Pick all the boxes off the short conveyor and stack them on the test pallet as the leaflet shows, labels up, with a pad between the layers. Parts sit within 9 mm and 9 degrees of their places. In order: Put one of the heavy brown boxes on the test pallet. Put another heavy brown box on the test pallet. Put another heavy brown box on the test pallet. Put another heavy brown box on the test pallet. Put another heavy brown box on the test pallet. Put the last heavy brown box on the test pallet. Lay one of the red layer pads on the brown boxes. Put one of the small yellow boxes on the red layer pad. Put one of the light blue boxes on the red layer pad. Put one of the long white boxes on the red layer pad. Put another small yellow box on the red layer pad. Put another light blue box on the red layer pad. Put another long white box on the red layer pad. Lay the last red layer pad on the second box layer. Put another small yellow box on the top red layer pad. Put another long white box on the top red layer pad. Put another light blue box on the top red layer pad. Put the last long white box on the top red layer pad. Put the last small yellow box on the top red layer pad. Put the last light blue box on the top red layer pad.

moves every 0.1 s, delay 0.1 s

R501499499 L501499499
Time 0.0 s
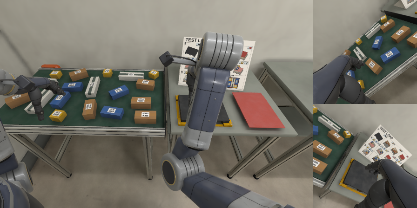C547 R529584342500600500513500599096t515488623i521606624m504606625r487607622l472604602e517599282 L409591335500600500487500401096t515512623i521394624m504394625r487393622l472396602e400607274

B503500496
B512501487
B524502475
R502502503 B535502464
B543501454
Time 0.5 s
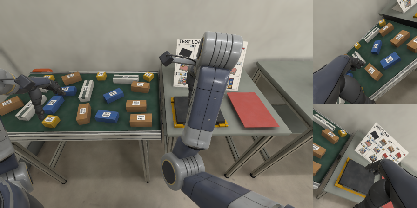C546 R529583343500600500513500599096t515488623i521606624m504606625r487607622l472604602e517599284 L409591336500600500487500401096t515512623i521394624m504394625r487393622l472396602e401607276

B549501448
B552502445
B551502446
B547501449
B541501456
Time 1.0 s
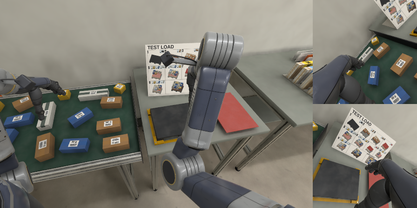C547 R529584341500600500513500599096t515488623i521606624m504606625r487607622l472604602e517599282 L409591335500600499487499401096t515512623i521394624m504394625r487393622l472396602e401607274

B533502465
B522501476
B510500489
hold
hold
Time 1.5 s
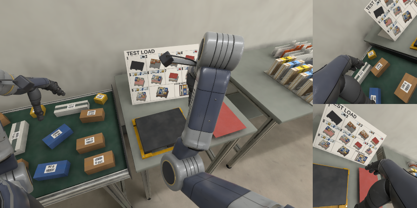C547 R529584341500600500513500599096t515488623i521606624m504606625r487607622l472604602e516599281 L408591334500600499487499401096t515512623i521394624m504394625r487393622l472396602e400607273

hold
hold
hold
hold
hold
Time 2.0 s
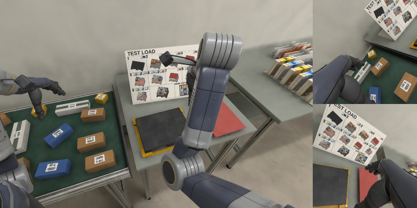C547 R529584342500600500513500599096t515488623i521606624m504606625r487607622l472604602e517599282 L409591335500600499487499401096t515512623i521394624m504394625r487393622l472396602e400607274

hold
hold
R504501498501499500500 L502501499500499500500t500498501i500502501m500502500r500503500l500502501
R509503496503499500500e499505495 L504504499500498500500t500490501i500510501m500511500r500511500l500508504e498502494
R516506493505498500500 L506508498500497500500t500489501i500511501m500512500r500512500l500508504e497504488
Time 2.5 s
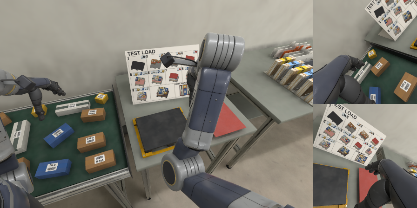C547 R530584341500600501512499599096t515488623i521606624m504606625r487607622l472604602e517600282 L409591335500600499488499401096t515511623i521396625m504395625r488395622l472397603e401607274

R521508489507496499500 L507512497500495500500t500494500i500505500m500505500r500505500e498506485
R528512486509495499500 L510516497500493500500t500498500i500501500r500503500l501503502e501509484
R534515484511494500500 L513519497501492500500t500492501i500504500m500503500r500502500e503511483
R539517482512493500500 L513522497500491500500t500498500i500503500m500504500e505512483
R540517482512493500500 L514524497500490500500t500493500i500503500m500502500
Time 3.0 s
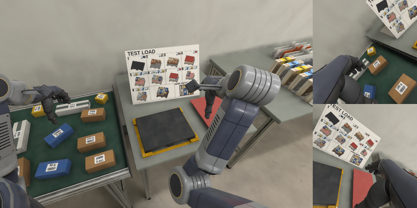C547 R546591335500598520502480598096t515488623i521606624m504606625r487607622l472604602e524613274 L414601334500600499502499400076t515497625i521407625m504406625r488406622l473407608e401612265

R542517481512493500500 L514524497500490500500t500502500i500499500m500501500
R543518481513493500500 L514524496500490500500
R544519481513493501500e523523471 L513524496500490501500
R543519482513492502500 L512524496501491501500
R542518482513492502500 L511524497501491500500e521515485
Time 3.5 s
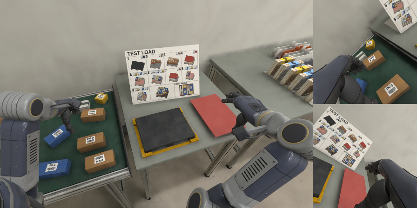C547 R567600327496592540490460591096t515488623i521606624m504606625r487607622l472604602e535624262 L420614333500600500519500402077t515499625i521407626m504407625r488406622l473407608e409620260

R541518482513493502500 L511525497500492500500
R541518482513493503500 L509526498500494500500
R542518483512493503500e513501501 L507526498500495500500
R538516484511493503500 L505525498
R532514486510494503500 L503522499500498501500
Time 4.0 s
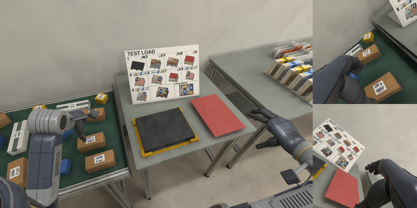C547 R591611318484578560480437576096t515488623i521606624m504606625r487607622l472604602e546629255 L425629332500600500531500405078t515499625i521407626m504407625r488406622l473407608e426629249

R526512489508496502500 L501518500
R520509492506496501500e515500503 L501514499
R513506494504497501500 L500509499
R508505495502499501500e508502498 L500505499
hold
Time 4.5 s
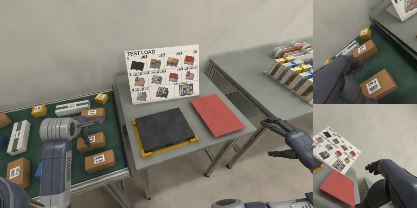C547 R600615314478571567478429567096t515488623i521606624m504606625r487607622l472604602e552628257 L425636332500600500532500405078t515499625i521407626m504407625r488406622l473407608e433631245

R501500499 L499501499
hold
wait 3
L500499498
R499499498
hold
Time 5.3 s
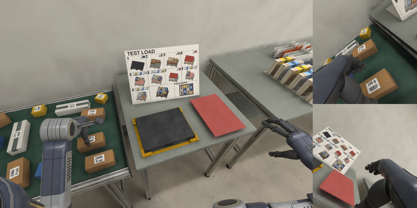C547 R601615314478571567478429567096t515488623i521606624m504606625r487607622l472604602e553629257 L425636332500600500532500405078t515499625i521407626m504407625r488406622l473407608e434632245

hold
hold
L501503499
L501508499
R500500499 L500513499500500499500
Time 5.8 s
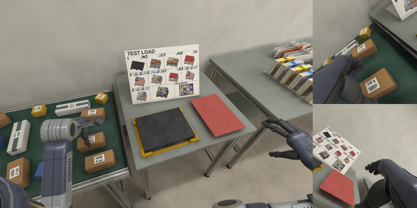C547 R601615314478571567478429567096t515488623i521606624m504606625r487607622l472604602e553629257 L426637332500600500532500405078t515499625i521407626m504407625r488406622l473407608e435632245

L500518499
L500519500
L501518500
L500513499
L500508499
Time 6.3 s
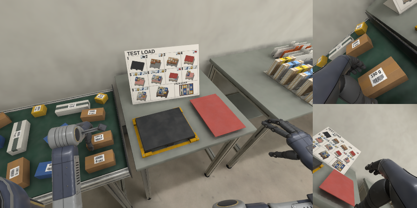C547 R601615314478571567478429567096t515488623i521606624m504606625r487607622l472604602e553629257 L426647332501600500532499405078t515499625i521407626m504407625r488406622l473407608e445633241

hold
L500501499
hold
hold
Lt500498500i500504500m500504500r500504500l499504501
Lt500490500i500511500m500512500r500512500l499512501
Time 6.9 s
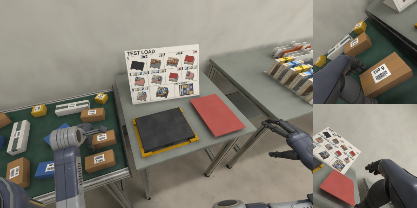C547 R601615314478571567478429567096t515488623i521606624m504606625r487607622l472604602e553629257 L426648332500600500532500405077t515499625i521407626m504407625r488406622l473407608e449633240

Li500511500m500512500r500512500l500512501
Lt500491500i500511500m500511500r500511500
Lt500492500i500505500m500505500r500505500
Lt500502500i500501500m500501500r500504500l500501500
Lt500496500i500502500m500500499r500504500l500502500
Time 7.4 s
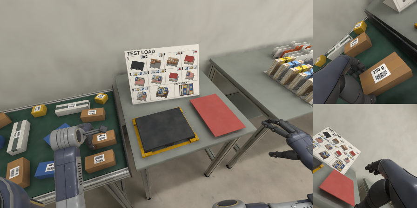C547 R601615314478571567478429567096t515488623i521606624m504606625r487607622l472604602e553629257 L426648332500600500532500405052t515488625i521421626m504421625r488421622l473420609e449633240

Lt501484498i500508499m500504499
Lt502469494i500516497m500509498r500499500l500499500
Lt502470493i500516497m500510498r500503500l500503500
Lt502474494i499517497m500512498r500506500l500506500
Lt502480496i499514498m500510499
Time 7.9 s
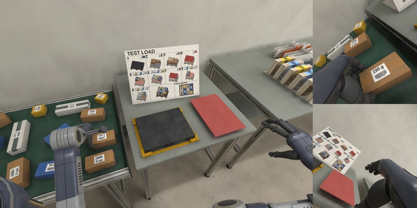C547 R601615314478571567478429567096t515488623i521606624m504606625r487607622l472604602e553629257 L426648332500600500532500405048t515485624i521422625m504421625r488425622l473423609e449633240

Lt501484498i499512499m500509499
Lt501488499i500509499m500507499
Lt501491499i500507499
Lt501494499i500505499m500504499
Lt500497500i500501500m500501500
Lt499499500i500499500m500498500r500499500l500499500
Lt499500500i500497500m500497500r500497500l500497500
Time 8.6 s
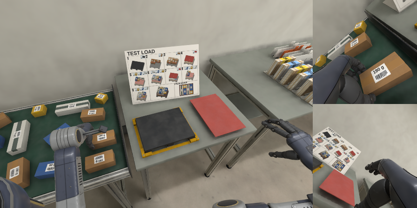C547 R601615314478571567478429567096t515488623i521606624m504606625r487607622l472604602e553629257 L426648332500600500532500405052t515489624i521423626m503422625r488430622l473428609e449633240

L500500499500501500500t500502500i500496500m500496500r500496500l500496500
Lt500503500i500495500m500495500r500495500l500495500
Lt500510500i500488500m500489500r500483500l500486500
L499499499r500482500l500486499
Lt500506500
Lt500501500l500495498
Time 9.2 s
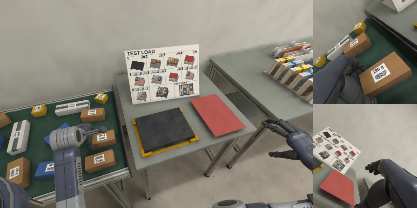C547 R601615314478571567478429567096t515488623i521606624m504606625r487607622l472604602e553629257 L426648332500600500532500405073t515498625i521409626m503410625r488411622l473411609e449633240

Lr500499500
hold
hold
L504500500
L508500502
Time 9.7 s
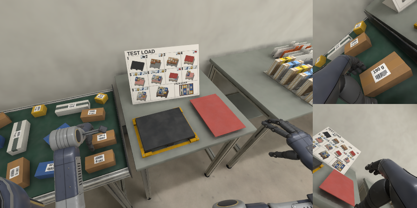C547 R601615314478571567478429567096t515488623i521606624m504606625r487607622l472604602e553629257 L426648332500600500532500405074t515498625i521409626m503409625r488408622l473410609e449633240

L514500504500501500500
L519500504
L521499504500502500500
L519499504
L513499502
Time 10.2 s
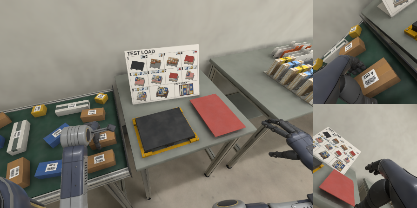C547 R601615314478571567478429567096t515488623i521606624m504606625r487607622l472604602e553629257 L435648335500600500530500404074t515498625i521409626m503409625r488408622l473410609e446633241

L508499501
hold
L501499499500501500500
L500499499
hold
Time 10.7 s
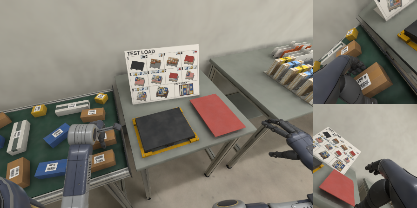C547 R601615314478571567478429567096t515488623i521606624m504606625r487607622l472604602e553629257 L438648335500600499529499404074t515498625i521409626m503409625r488408622l473410609e445633241

Lt500497500i500504500m501504500r500504500l500503500
Lt500489500i500511500m501512500r500512500l500510500
L500501499t500489500i500512500m500512500l499509500
Lt500489500i500510500m500505500r500506500
Lt500497500r500504500
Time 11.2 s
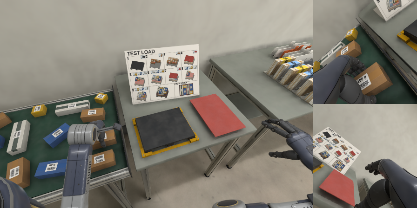C547 R601615314478571567478429567096t515488623i521606624m504606625r487607622l472604602e553629257 L438648335500600499529499404056t515490625i521418626m504419625r488418622l473420610e445633241

Lt500502500i500499500
Lt500495499i500504499m500503499r500506500l500503500
Lt501486498i500508499m500505499r500502499
Lt501480497i500511499m500507499r500503499
Lm500505499r500503499
Lt501480497i499512499m500507500
L499498499t501482497m500506499
L499494499t501483498i500510499r500502500
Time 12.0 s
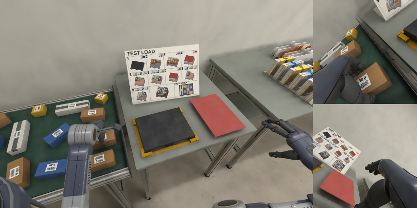C547 R601615314478571567478429567096t515488623i521606624m504606625r487607622l472604602e553629257 L438648335500600499529499404049t515486624i521422625m504422625r487422621l472423609e445633241

L499489499t500485498i500509499m500504499
L500481499t500487499i500508499
L500472499t499489499i500507499m500503500
L503464501500504500500t499490499i500506499
L508463502500509500500t499491499i500505499
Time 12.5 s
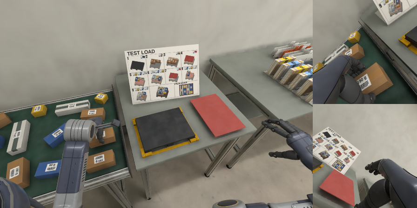C547 R601615314478571567478429567096t515488623i521606624m504606625r487607622l472604602e553629257 L438638335500600500528500404050t515487625i521422626m504422625r487422622l472423609e431631249

L514474504500513500500e469488523
L518487505500516500500r500501500
L519496505500518500500t500490499
L519498505500518499500
L519498505500518499500
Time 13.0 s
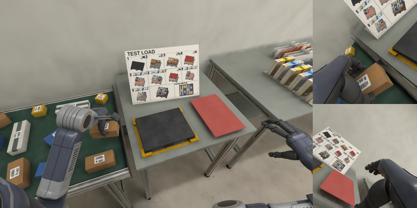C547 R601615314478571567478429567096t515488623i521606624m504606625r487607622l472604602e553629257 L446630338500600499504499400050t515487625i521422625m504422626r487422622l472423609e422627256

L519498506501518500500
L519499506501518500500e489493512
L519499505500518500500
L519498505500518500500t500489499m500503499
L519498505501517499500
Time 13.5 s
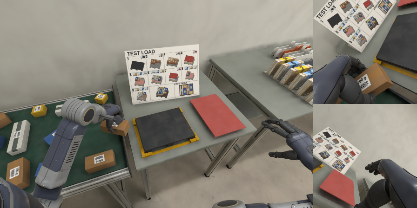C547 R601615314478571567478429567096t515488623i521606624m504606625r487607622l472604602e553629257 L458629341499600499466499406050t515487625i521422625m504422626r487422622l472423609e416623264

L519499505501517499500
L518499505500518500500i500506500
L518498505500518500500
L519498505500518500500t500488499m500504499
L519499505500518500500t500489499
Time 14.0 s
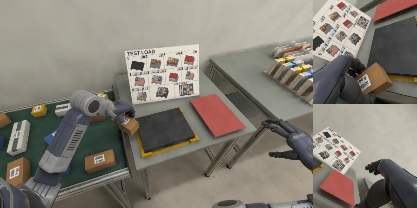C547 R601615314478571567478429567096t515488623i521606624m504606625r487607622l472604602e553629257 L467629344500600500440499420050t515487625i521422626m504422625r487422622l472423609e414619271

L519499505501517500500
L519499505501517499500t500490499m500503499
L519498505500518499500t500491499i500505499e498487520
L519498505500518500500
L518498505501517500500
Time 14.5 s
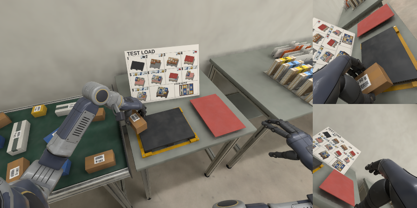C547 R601615314478571567478429567096t515488623i521606624m504606625r487607622l472604602e553629257 L478629348500600500415500448050t515487625i521422626m504422625r487422622l472423609e413612284

L517501504500516500500t500489499i500506499
L514505503500513500500t500488498m501504499
L509512502501509500500t500487498i499507499
L505517501501506500500
L503515500m500504499
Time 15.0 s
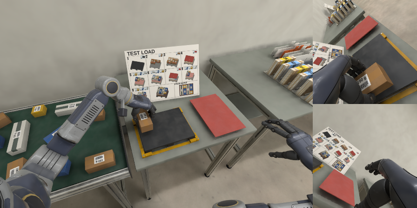C547 R600615314478571567478429567096t515488623i521606624m504606625r487607622l472604602e553629256 L485632350499600500405499469050t515487624i521422625m504422625r487422622l472423609e416609289

L501509499t500488499
L500503499
L500500499
hold
hold
L500504498
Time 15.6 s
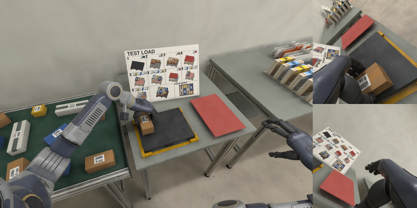C547 R601615314478571567478429567096t515488623i521606624m504606625r487607622l472604602e553629256 L487637351499600501404500471050t515487624i521422625m504422625r487422622l472423609e417611288

L500508498
L500509498
L499506499
L499503499
hold
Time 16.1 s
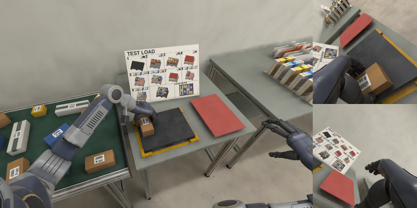C547 R600615314478571567478429567096t515488623i521606624m504606625r487607622l472604602e553629257 L487640350499600501404500471050t515487624i521422625m504422625r487422622l472423609e418613286

hold
L500501499t500490499i500505499m500503499
Lt500497500i500502500m500501500r500501500
Lt500501500i500499500m500499500r500499500l500499500
Lt500502500i500498500m500498500r500497500l500497500
L499501499t500503500i500497500m500496500r500496500l500496500
Lt500504500i500496500m500495500r500495500l500495500
Lt500510500i500489500m500489500r500488500l500488499
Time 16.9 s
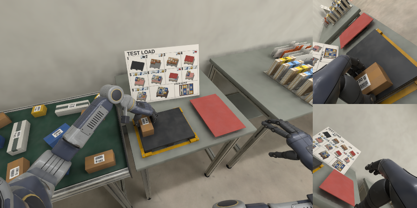C547 R601615314478571567478429567096t515488623i521606624m504606625r487607622l472604602e553629257 L486641350499600501404499471055t515490624i521419625m504419625r487419622l472420609e418613286

Lt500508500r500490500
Lt500505500
hold
Ll500498499
hold
Ll500499500
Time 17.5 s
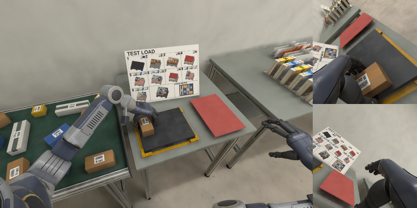C547 R601615314478571567478429567096t515488623i521606624m504606625r487607622l472604602e553629257 L486641350499600501404499471074t515498624i521409625m504409625r487408622l472408608e418613286

Ll501501501
Ll500501500
L500499499l500499500
L500495499
L500489500l500499500
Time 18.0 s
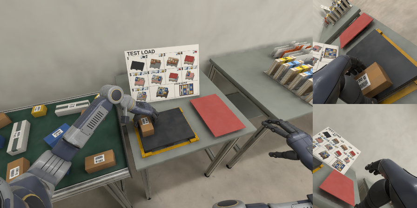C547 R601615314478571567478429567096t515488623i521606624m504606625r487607622l472604602e553629257 L486641350499600501404499471074t515498624i521409625m504409625r487408622l472408608e418613286

L499480500e495490509
L497474498500498500500
L492478492500492500500
L487485487500486499500
L484493483499483500500
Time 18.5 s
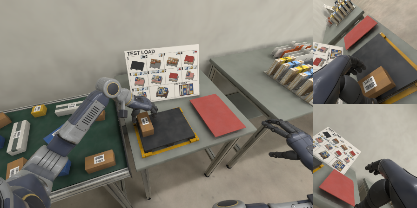C547 R600615314478571567478429567096t515488623i521606624m504606625r487607622l472604602e553629256 L485631349499600501406500466074t515498624i521409625m504409625r487408622l472407608e415610288

L483498483499482500500
L483500483500482500500
L482500483500482500500
L482500484500482500500
L482500484499482501500e502511476
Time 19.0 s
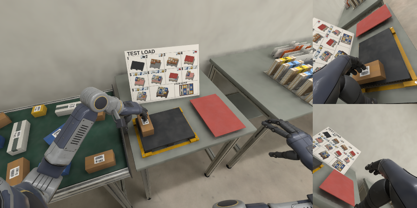C547 R601615314478571567478429567096t515488623i521606624m504606625r487607622l472604602e553629257 L475629340500600500425500434074t515498624i521409625m504409625r487408622l472407608e415620271

L482499483499482501500
L482499483500482500500
L482499483500482500500
L482500483499482501500
L483500483499482501500
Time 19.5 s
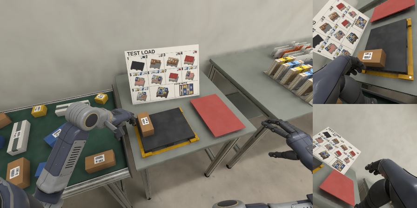C547 R601615314478571567478429567096t515488623i521606624m504606625r487607622l472604602e553629257 L466629332500600500449500414074t515498624i521409625m504409625r487408622l472407608e419626259

L483500483500483500500
L482501483500483500500e525510475
L482501483500482501500
L482500483500482501500
L482499483500482500500
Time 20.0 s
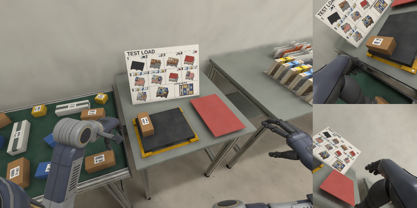C547 R601615314478571567478429567096t515488623i521606624m504606625r487607622l472604602e553629257 L456630324500600500481500402074t515498624i521409625m504409625r487408622l472407608e433632245

L483499484500482500500e566500484
L483501483499482500500
L482502482499482501500
L482504483500483501500
L485514486500486500500
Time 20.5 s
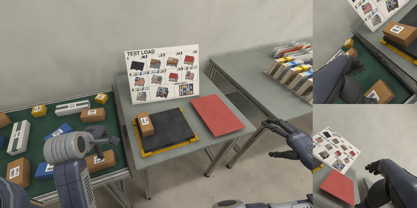C547 R600615314478571567478429567096t515488623i521606624m504606625r487607622l472604602e552629257 L446629315501600500515500401074t515498624i521409625m504409625r487408622l472407608e465631236

L488525489499489500500
L493530492499494501500
L498529496
L500524498
L499519499e512490493
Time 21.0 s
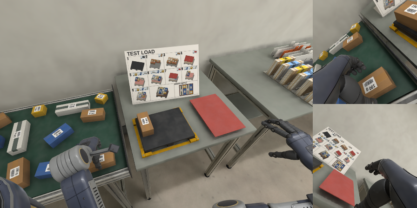C547 R600615314478571567478429567096t515488623i521606624m504606625r487607622l472604602e552629257 L442643310501600499531499405074t515498624i521409625m504409625r487408622l472407608e486620224

L499512499
L500507500500499500500
L500503500
hold
hold
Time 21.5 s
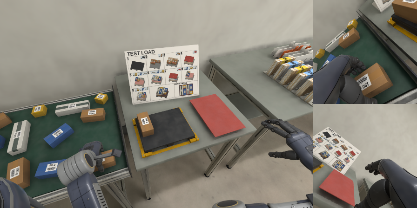C547 R600616314478571567478429567096t515488623i521606624m504606625r487607622l472604602e552629257 L442648310500600499532499405074t515498624i521409625m504409625r487408622l472407608e488618223

Lt500496500i500505500m500504500r500504500l500504501
Lt500488500i500513500m500512500r500512500l500511501
Li500513500m500512500r500512500l500512501
Lt500490500i500505500m500505500r500505500l500505500
Lt500497500i500503500m500504500r500504500l500503500
Lm500501500r500506500l500505500
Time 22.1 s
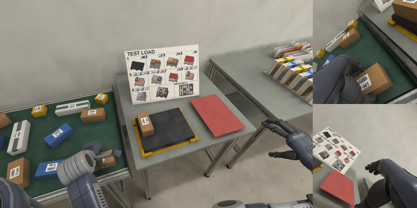C547 R600616314478571567478429567096t515488623i521606624m504606625r487607622l472604602e552629257 L442648310500600499532499405052t515487625i521420625m504420625r487419622l473418609e488618223

Lt501491499i500507500m500503500
Lt501482497i500510499m500504499r500502500
Lt501480497i500510499m500504499r501502499
Lt501479496i500512498m500507499l500503500
Lt501481497
Lt500483497i500511498m500506499r500502500l500501500
Lt500485498i500509499m500504499l500501500
Lt500487498i500508499r500501500
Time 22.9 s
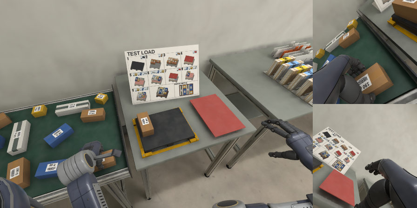C547 R600616314478571567478429567096t515488623i521606624m504606625r487607622l472604602e552629257 L442648310500600499532499405049t516487624i521422625m504422625r488422622l472424609e488618223

L499496499t499488499i500507500m500503500
L499490499i500507499
L500481499t499488499
L500473499t500489499
L501463501500501500500t500490499i500506499m500503499r500501500
L503458503501502500500i500505499
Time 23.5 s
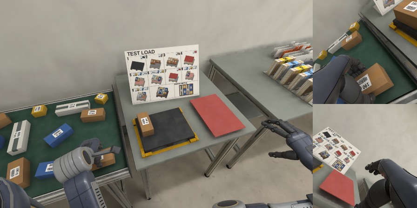C547 R600616314478571567478429567096t515488623i521606624m504606625r487607622l472604602e552629257 L442639310500600499532499405050t515487624i521423625m504422626r488422622l473425609e481623228

L506468504500505500500e457524527
L510481507500508499500
L512485510501510499500t500488499i500506500l500501500
L513491508500510500500t500487499i500507500e413512518
L512498506498510500500
